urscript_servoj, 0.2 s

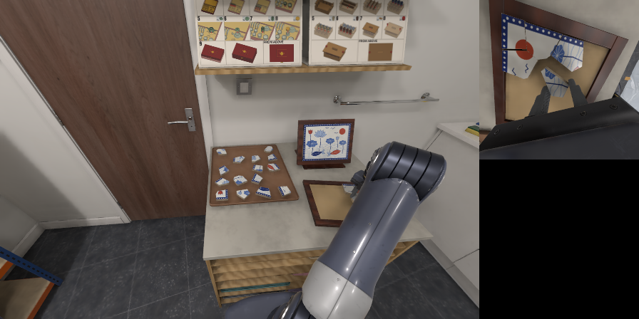R joints 46 52 60 0 68 20, 454 -410 881, 0 0 -100, -92 -40 0, 39. Torso joints 455. Base. Camera 26 144 1492, 77 -7 -63, -10 -100 0
servoj([0.8062, 0.9059, 1.0492, 0.0006, 1.1879, 0.3566])
rq_move(165)
set_torso([0.455])
set_base([0.000, 0.000, 0.0000])

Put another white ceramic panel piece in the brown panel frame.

servoj([0.8206, 0.9207, 1.0400, -0.0009, 1.1811, 0.3426])
rq_move(189)
